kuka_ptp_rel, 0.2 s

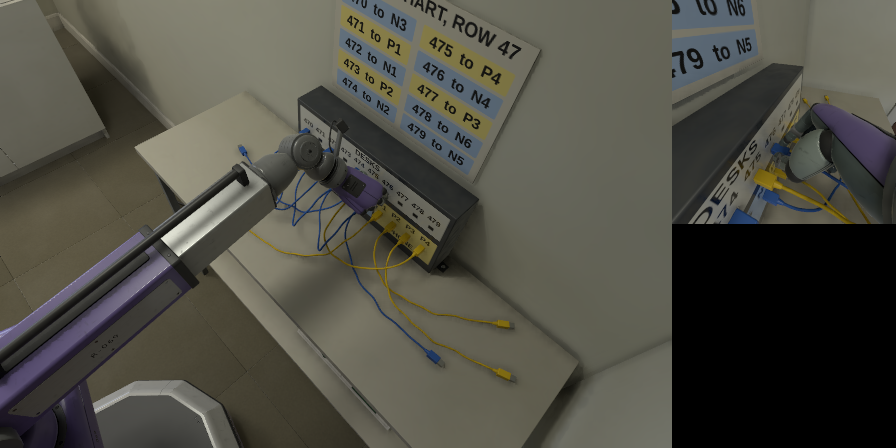R joints -16 96 169 -40 -64 110, 832 109 163, 59 19 -79, 29 -96 -1, 0, tips 14 40 121, 16 63 122, 7 33 70, -8 29 64, -17 31 56. Torso joints 542. Base. Camera 419 -312 873, 33 46 -82, 85 -52 5

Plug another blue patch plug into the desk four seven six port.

PTP_REL {A1 0.12, A2 -0.09, A3 7.3, A4 0.03, A5 0.13, A6 -0.04}
SET_index({index_x -0.3, index_y 2.1, index_z 1.7})
